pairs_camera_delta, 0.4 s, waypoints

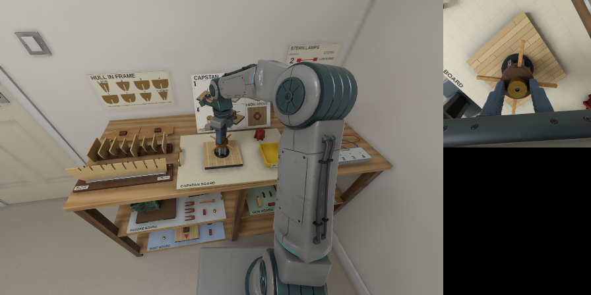R 0 -43 734, 0 71 70, 45 -63 64, 38. Camera 614, 0 -71 -71

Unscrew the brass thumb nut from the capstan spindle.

position x=+1 y=+0 z=+0 rotation rx=-0.1 ry=+7.9 rz=+7.7 grip=-14
